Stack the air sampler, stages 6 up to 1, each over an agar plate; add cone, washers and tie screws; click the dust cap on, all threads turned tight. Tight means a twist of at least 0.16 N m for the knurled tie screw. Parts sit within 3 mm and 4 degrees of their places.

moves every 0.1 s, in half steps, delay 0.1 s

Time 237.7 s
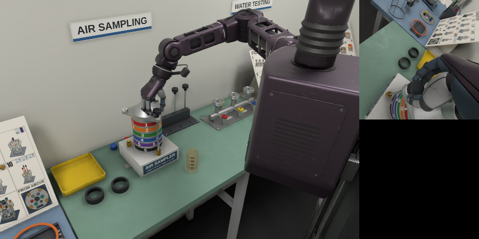C533 R484615442516598509414519453021t513522604i520557605m505557604r492534549l482534544e557553471

R500500503501622502500t501511497r500501499
R498498504500608503500t501506498i500498499m500498499
R497498503500574503500t500501500i500499500m500499500r500500501l500499500
R498498501500536500500t500498500i500502500m500502500r500499501
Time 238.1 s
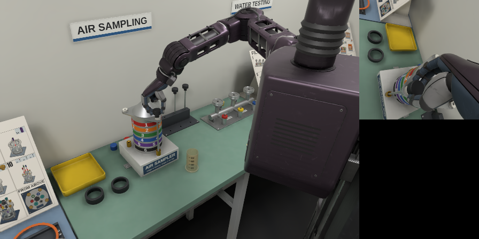C533 R484615442517598495406518528022t513522604i520557605m505557605r492535548l482535543e556552471

R499498498500502500500t500497500i500504500m500504500
R499500496500466500500t500497500i500504500m500504500
R500500494499424498500i500502500m500502500
R500500494500392497500t500498500l500500501
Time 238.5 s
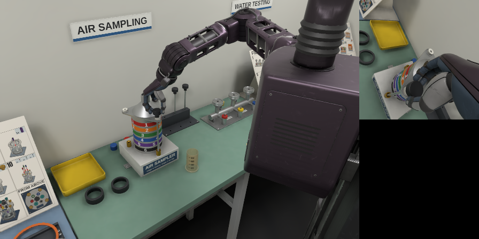C533 R483615443516598494408517535029t513518604i520560605m505560605r492534549l482533543e555552470

R500498494500380500500t500499500i500501500r500500502l501499502
R500498494498380501500m500501500r500500505l501499504e497504500
R500500494498376501500
R502500493500372500500
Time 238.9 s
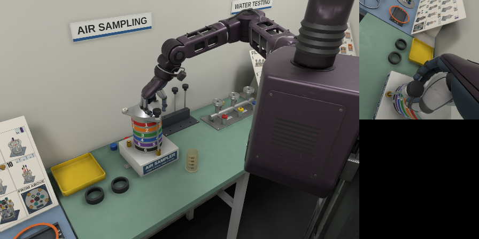C533 R484615443517598507409519463032t512517604i520562605m505561605r492534551l482533545e558553471

R505500493500370500500r500500502l500500501
R505498493500374500500t500505500i500496500m501496500r500500502l500500503e446514486
R503498495498406501500e458506488
R502498496498446501500t500505500i500496500
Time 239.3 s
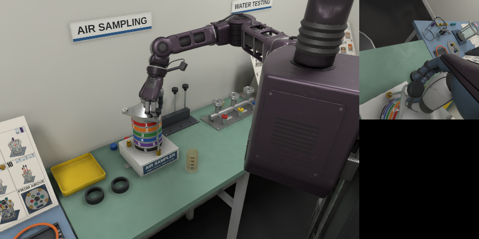C533 R484615442507598517468518407031t512517604i520561605m505561605r492534554l482532548e550556469

R500498497500478500500t500501499i500501500m500501500
R500500497t500508498i499499500m499498500r500500499l500501499
Rt501516496i499495499m499495498r500500497l500500498
Rt502520494i499491498m499492497l501500498
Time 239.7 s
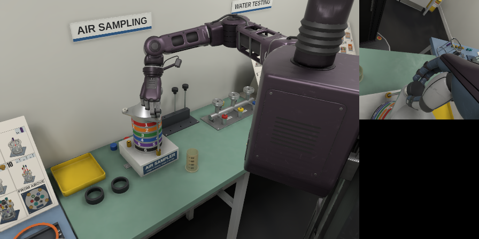C533 R484615442502598517491517402025t513520604i520559605m505558605r492534555l482533550e546557468

Rl501500498
R500498494501504502500t502520494i499492498m500492498r500500498l501500498
R500498494501514502500r499500498l500500498
R499498496500544500500r499500498l500500498
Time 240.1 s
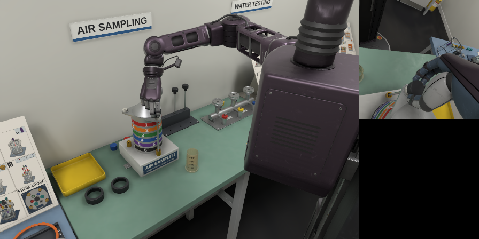C533 R484615442502598517491517402022t513522604i520556605m505557604r492534552l483533547e546557468

R497500497502586499500r500500498l500500498
R497500500501616502500t501518495i499494499m500494498r500501498e553478512
R497498500501626502500t501516495r500501498l500501498
R497498500501628502500t501514496i499495499m500495499r500501498
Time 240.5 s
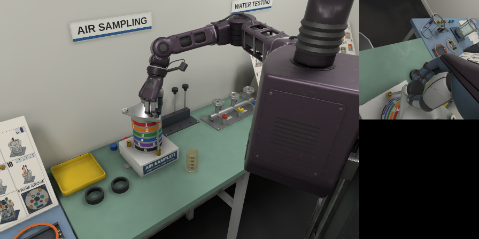C533 R484615442510598515446519418021t513522604i520556605m505556604r492534549l482533545e552555470

R496500501500624500500t501513497
R498500501498622501500t501511497m500495498r500501499l500501499e513502502
R498500501498626501500i500496499m500496498
R500500503501620502500t500507498i500497499m500497499
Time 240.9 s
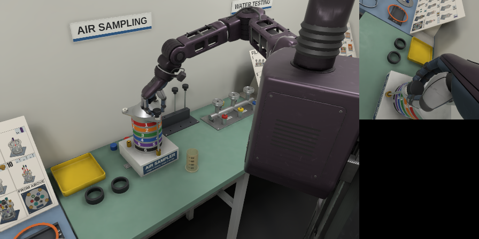C533 R484615442518598503403518484022t513522604i519557605m505557605r492535548l482534543e558552471

R498498501501586502500t500501500i500499500m500499500
R498498501501546502500t500498500i499501500m500501500r500499500l500499501
R498500501500508500500t500497500i499504500m500503500
R499500498500474500500t501497500i500504500m500504500
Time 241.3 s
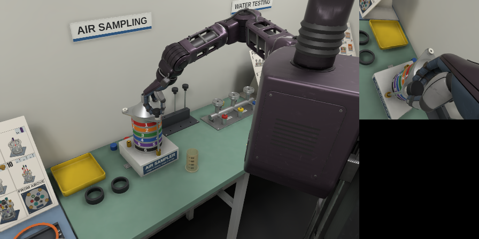C533 R484615443516598493411517542025t512520605i520557605m505558605r492535547l482534543e555553470

R500500494499428498500t500498500i500503500
R501498492499392498500
R500498494500378500500t500499500r500499502l501500503
R500498494500378500500r500499505
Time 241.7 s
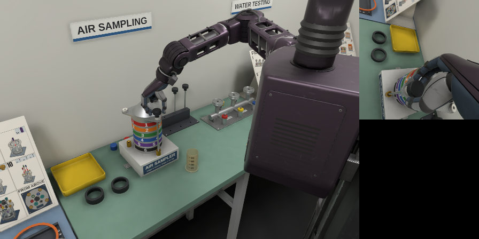C533 R484615442519598499402519504031t513517604i519561605m505561605r492535548l482534544e558553471

R500500494500378500500i501501500
R502500493500376500500
R503500495498372501500r500500502l500500501e458518491
R503498495498372501500t500505500i500496500m500496500r500500503l500499503
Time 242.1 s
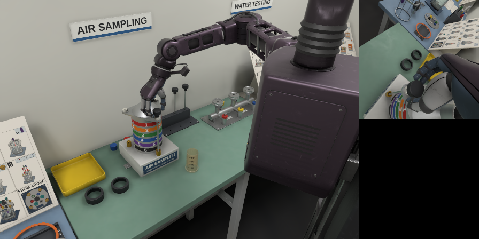C533 R484615442513598513430519431032t513517604i520562605m505562605r492534552l482533547e555556471

R503498495498404501500e453502485
R503498495500440500500t500505500i500495500m500496500
R503498497502474499500t500502500i500499500m501500500
Rt500508498i499498499m500498499r500500499l500501499
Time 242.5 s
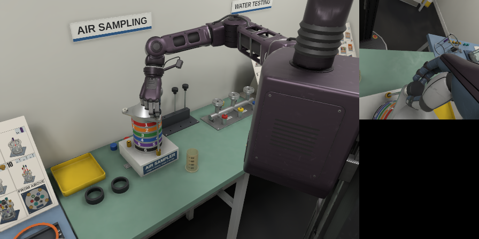C533 R484615442502599517488517402025t513520605i520558605m505558605r492533555l482532550e547557468

Rt501516496i499495499m500494498r500500498l501500498
Rt501520494i499492498m499491497r500500497l501500498
Rt501518494l501500498
R499500496501504502500t501520494i499491498m500490497r500500498l500500498
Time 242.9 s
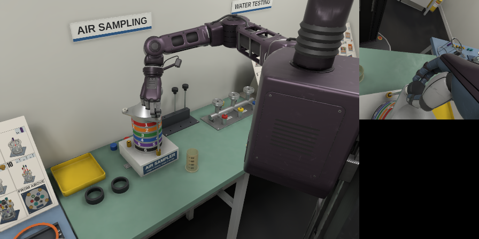C533 R484615442502598517492518402022t513522604i520556605m505557604r492533553l483533548e546557468

R499500496501514502500t501519494r500500498l500500498
R499500496501540502500m500491497r500500498l500500498e518490506
R496500498500582500500t501517495i499494498m500493498r500500498
R497500500500614500500t500514496i499495499m500495499r500500498l500501498
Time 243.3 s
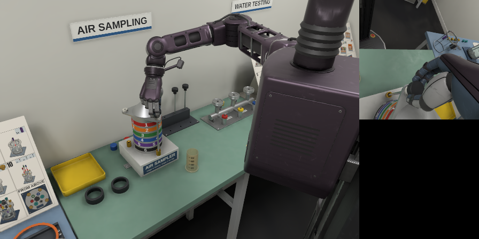C533 R484615442505598517475518405021t513522604i520556605m505556604r492533550l482533545e548556469

R496500501501626502500t500512497i499496499
R496500501501626502500t500510498i499497500m500496499r500501498e541476507
R497500503500624500500t501508498l500501499
R497500503500622500500
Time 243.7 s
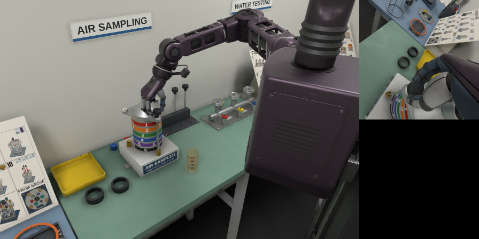C533 R484615442516598509413518454022t513522605i520557605m506557605r492534548l482534544e557553471

R498500504500626500500t501507498i500497499m499497499r499501500e497508500
R500500503501622502500t500504499i500498499m500498499
R500500503500590503500t500501500i500499500m500499500r500500501
R498498501500550503500t500499500i499501500m500501500r501499500
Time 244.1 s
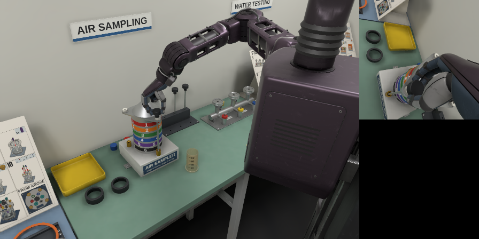C533 R484615443517598495407518531023t513521604i520557605m505557605r492535548l482535543e556553471

R499498498500510500500t500497500i499503500m500504500
R499500496502478499500t501496500i500505500m500505500
R499500496500436497500i500504500
R500500494499400498500t500498500r500500501l500500501e525496505
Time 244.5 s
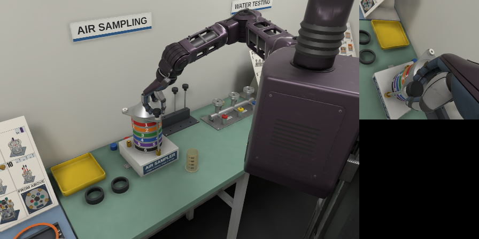C533 R483615443517598495407518534031t513517605i520561605m505561605r493534548l482535543e555553470

R500498494498380501500r499501504l501498502
R500498494498380501500r499500504l500499504
R500500494500378500500l500499503
R502500493500374500500r500500502
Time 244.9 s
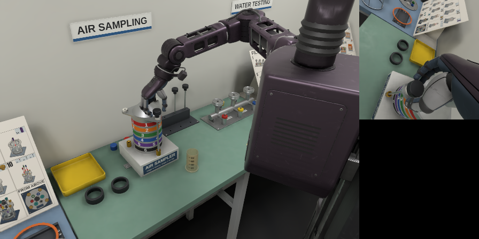C533 R484615443517598507411518459033t513516605i520562605m505562605r492534551l482533546e558553471

R503498495500372500500r500500502l500500501
R505498493498370501500t500503500i500497500m500498500r500500503l500500503e447518488
R503498495498396501500t500505500i500495500m500495500e451508486
R502500496500434500500t500505500i500495500
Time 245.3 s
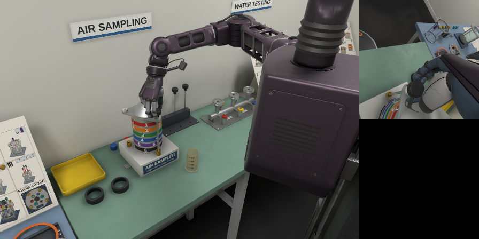C533 R484615442506598517472518406031t513517605i520561605m505561605r492534554l482533549e550557470

R500500497500470500500t500501500i500499500m500499500
Rt500507498i500498499m500499499
R502498496501498502500t501514496i499494498m500495498r500500498l501500498
Rt502521494i499491498m499492497
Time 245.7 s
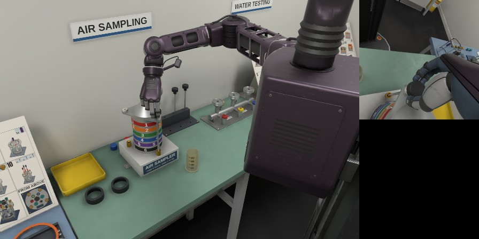C533 R484615442502599517491517402024t513520604i520557605m505558605r492534555l482533550e546557468

Rt502519494i499492498r500500497
R502498496500504500500t502520494i499491498m500492498l500500498
R499498496500512500500r500500498
R499498496502530499500r500500498l500500498
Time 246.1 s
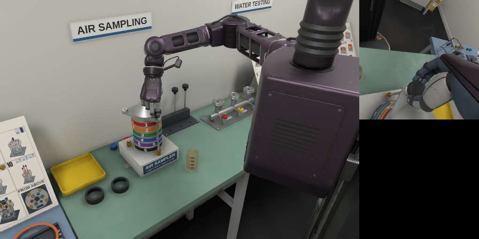C533 R484615442502599517490517402022t512522604i519556605m505556604r492534552l482533547e546557468

R497498497502566499500t502518495i499492498m500493498r500500498
R497498500503600500500t502516495i499494498m499495498r500500498l500501498e547482512
R497498500501616502500t502514497i499495499m499496499r500500498
R497498500501618502500t501512497i499496499m500497499r500501498l500501498
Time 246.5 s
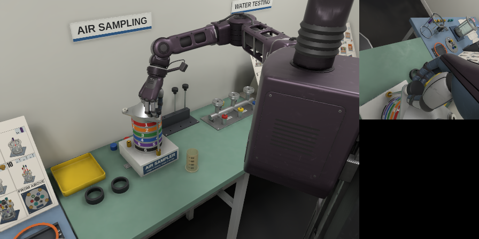C533 R484615442511598515445519418022t513522604i520556605m505557605r492534550l482534545e551556470

R497500500498618501500t501511497
R497500500498610501500t501507498i500496499m500497499
R497498500498578501500t500502500i500499500m499499500r500499501l500500501
R499498498500532503500t500499500i500502500m499501500
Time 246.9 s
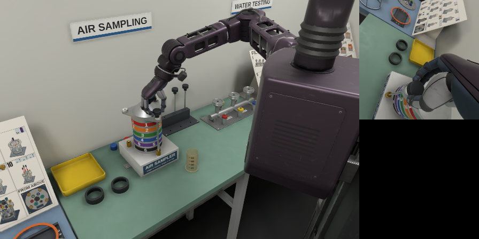C533 R484615442517598504404518477023t512521604i520557605m505557605r492534548l482534543e558553471

R502500499498470507500t500497500i500504500m500504500
R503500497495424512500t501497500i500505500m500505500
R504500499492404515500i500503500m500503500e514518504
R503500497490404516500t500498500m500501500r500500502l500499502
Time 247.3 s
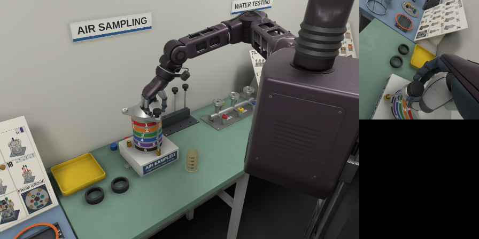C533 R484615442511599505411512455030t513518605i520561605m505561605r492533549l482534544e560554471

R500500497492432512500
R499500496495468507500r500501504
R500498497m500501500l500500501
Ri500501500r500501503l500500501
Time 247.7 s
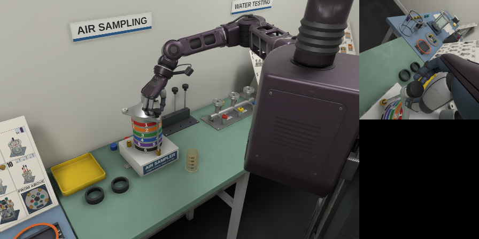C533 R483615442502600502434503425032t513516604i520561605m505561605r492534552l482533546e560557471

Rr500500502l500500501
Rl501499503
R502500499502500499500
Rt500505500i500496500m501496500
hold
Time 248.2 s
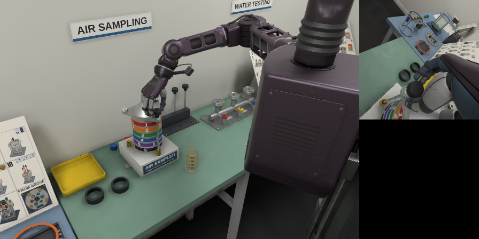C533 R484615442502600503434504425033t513516604i520562605m505562605r492534555l482533549e560557471

R500500497t500505500i500495500m500496500
Rt500504500i500495500m500495500
Rt500499500
Rt500503499i500499500m500499500
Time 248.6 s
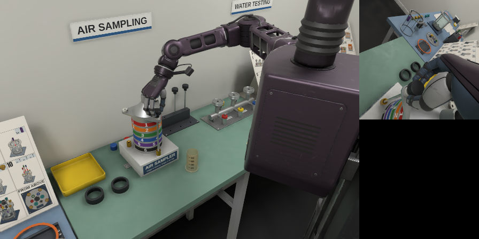C533 R484616442503600503434504425024t513521605i520557605m505557605r492534555l482532550e560557471

Rt501515496i499494498m500495498r500500499l500501499
Rt503527491i499489497m499490496r500500497l500500498
R500500497500510500500t503530488i498486495m499487494
R499498496500528500500t503528489l501500498
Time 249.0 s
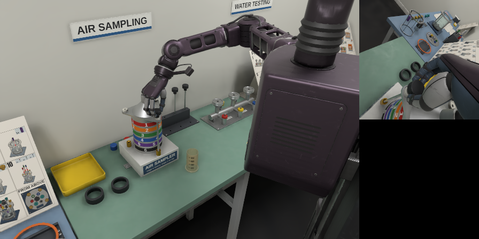C533 R484616443503600503434504425020t513523604i520556605m505557605r492534553l482533548e560557471

R499498496501542502500t503528488i498485495m500486494r500500498l501501498
R499498498501546502500r499500498
R499498498500544500500m500487495r499500498l500500498e517484501
R499498498500542500500
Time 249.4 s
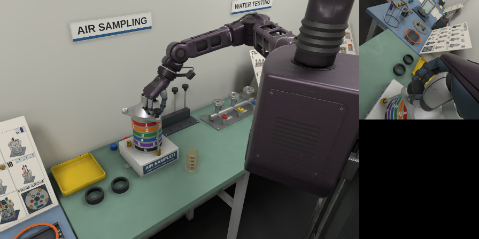C533 R484616442503600502417504445020t512523604i521555605m506556605r492534551l483534546e563556472

R497498497500542500500m499486494r500500498l500500498
R499500498500542500500
R499500498500542500500t508528488r500501498
R499498498500542500500
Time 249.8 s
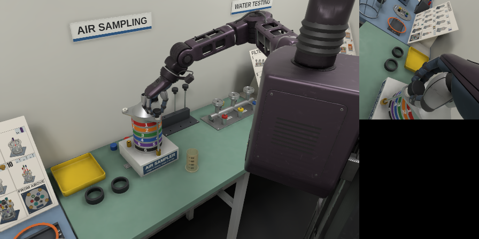C533 R484616442504600501405504470019t509523604i521554605m506557605r492534549l482533544e564554472

R497498500500542500500
R497498500500542500500t511529488r500501499l500501499
R497498500500536500500
R497498500500522500500
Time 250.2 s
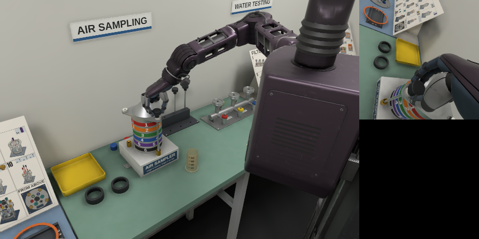C533 R484616442504600500400504497019t507523604i522554605m506557605r492535548l482534543e564555472

Rt514529488i496488496m498485494r500501499
hold
hold
R499498498502514499500t515529487i497486495l500501500e494496500
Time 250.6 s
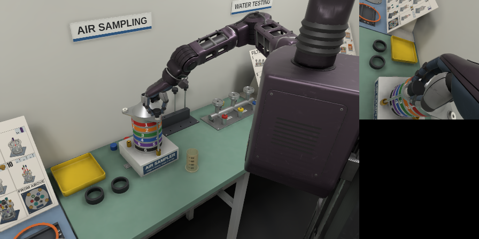C533 R484616442504600500400504503019t508523604i521554605m504556605r492536547l482535543e564555472

R499498498502526499500
R499500498502534499500
R499498498500532500500
R499498498500522500500
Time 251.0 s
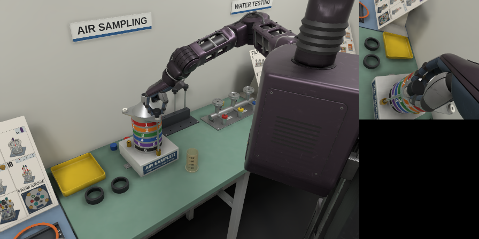C533 R484616442504600500402504518018t508523604i521554605m504555605r492536547l482535543e562555472

Rt516530487m500487495
hold
Ri496485494
hold
Rt510516496i497492498m501494498
Rt500501500i500500501m501500500
Rt500498500i500502500m500502500
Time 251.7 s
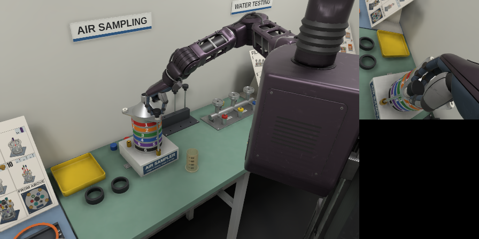C533 R484616442504600500403504524019t508523604i522554605m504555605r492536547l482535543e561556472

Rt500497500i501504500m499504500
Rt502492499i500509499m499509500r500500501l500500501
R500500497t504492500i499508500m500507500r500498505l501498504
Rt504495500i498504500m501504500r500499504l500499503
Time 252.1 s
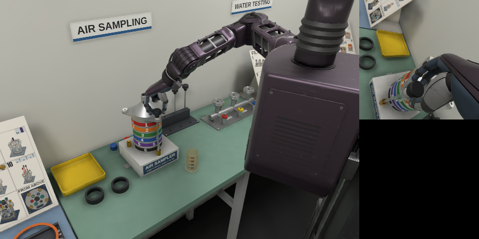C533 R484615442504600499403504525028t508518604i522559605m504560605r492536547l481535543e561556472

Rt503499500r500498504l500498504
R500492497t502501500m501500500r500499504l500499503
R500478497r500499504l501499503
R500466497r500500503
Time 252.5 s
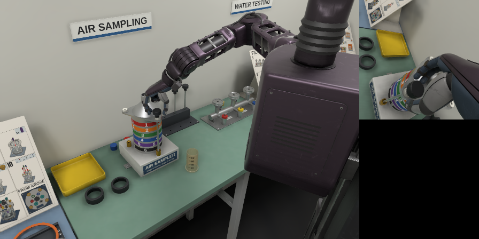C533 R484615442504600499403504525037t512514604i520563605m505564605r492534552l482533548e561555472

R500458497e503478497
R500464497l500500501e503476497
R500480497e504484499
Re503498500
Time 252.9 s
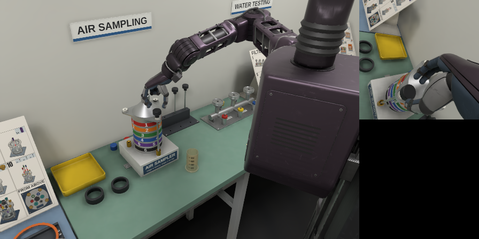C533 R484608442504600500403504525036t512514604i520563605m505564605r492534555l482533550e562552471

hold
hold
hold
hold
Re500494500
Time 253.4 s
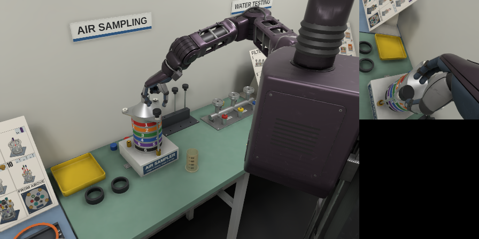C533 R484608442504600500403504525036t512514604i520563605m505564605r492534555l482533550e562551471

Re497488500
Re496484501
Re494482500
R500502497e496480501
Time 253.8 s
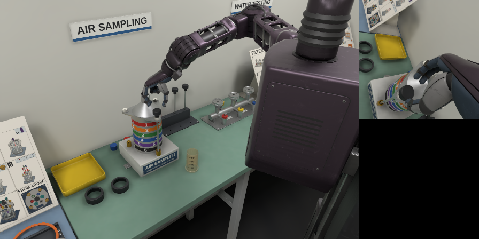C533 R484608442504600500403504525036t512514604i520563605m505564605r492534555l482533550e562549471

Re494478500
Re494478500
R500500497e494482500
Re494482500
